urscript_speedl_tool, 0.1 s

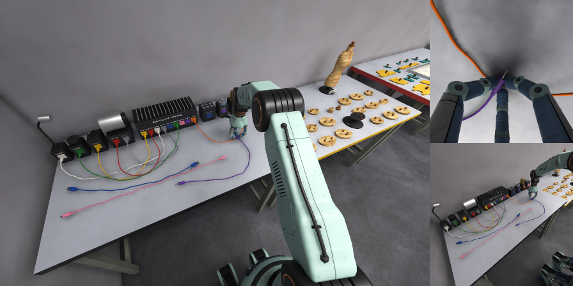R 119 661 646, 0 100 0, 77 0 64, 11, tips 0 -15 146, 10 8 148, -10 8 146. Base. Camera 681, 0 75 67, 100 0 0

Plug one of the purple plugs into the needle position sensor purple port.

speedl(in_tool([0.000, 0.000, 0.000, 0.00, 0.00, 0.00]), a=5)
rq_move(219)
set_thumb([0.000, -0.117, 0.015])
set_index([-0.005, 0.032, 0.006])
set_middle([-0.021, 0.038, 0.006])
set_base([0.000, 0.000, 0.00])
